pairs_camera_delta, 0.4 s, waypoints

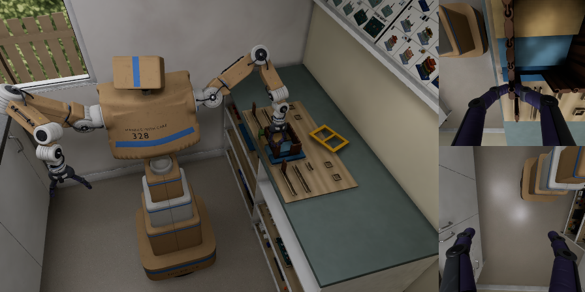R -614 184 1377, 1 69 73, 96 -20 18, 126, tips 0 -74 146, 0 74 147. L 302 -5 1760, 2 81 59, 97 -16 19, 3, tips 0 10 145, 0 -9 145. Base. Camera 1390, -1 -69 -72

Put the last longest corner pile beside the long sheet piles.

R: position x=+0 y=+0 z=+0 | L: position x=+0 y=+2 z=+2 grip=-3 thumb thumb_x=+0 thumb_y=-17 thumb_z=-9 index index_x=+0 index_y=+26 index_z=-15 | base forward=+0 left=+0 turn_left=+0.0
